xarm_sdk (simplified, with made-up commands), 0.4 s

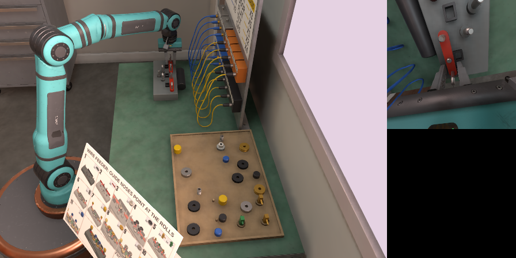R 730 218 56, 0 0 -100, -93 37 0, 26. Base. Camera 192 -1101 1018, 32 63 -71, 90 -44 2
arm.set_servo_cartesian([730.3, 218.2, 56.2, -180.0, -0.1, -111.5])
arm.set_gripper_position(204)
base.move(0.0, 0.0, 0.0)

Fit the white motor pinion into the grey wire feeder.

arm.set_servo_cartesian([729.5, 218.1, 76.1, -180.0, -0.1, -111.5])
base.move(0.0, 0.1, 0.0)
